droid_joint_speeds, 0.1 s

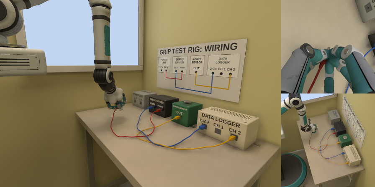R joints 7 49 132 -43 -44 108, 521 65 77, 55 41 -73, 38 -90 -22, 4, tips 0 -7 142, 8 -1 143, 2 8 142, -7 14 142, -12 -10 142. Torso joints 794. Camera 100 -670 315, 61 77 -20, 79 -62 1

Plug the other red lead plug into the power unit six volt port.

[-0.80, 0.20, -0.38, 1.75, -0.01, -0.10, 0.96, 0.000, 0.000, 0.000, 0.000, 0.000, 0.000, 0.000, 0.000, 0.000, 0.000, 0.000, 0.000, 0.000, 0.000, 0.000, 0.000]
